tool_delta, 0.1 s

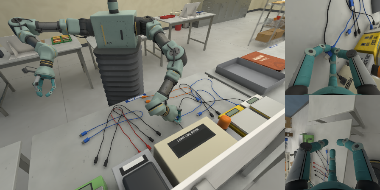R -561 446 585, -6 67 -74, 5 74 67, 27, tips 0 -21 146, 19 11 147, -18 11 147. L 184 619 547, 62 70 35, 61 -71 35, 6, tips 0 4 144, 14 -6 146, -13 -5 146. Base. Camera 670, -3 63 77, 100 4 0

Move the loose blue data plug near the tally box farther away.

R500500500500500500500 L504502499500502498494t500489493i480509488m521510487 B500500500
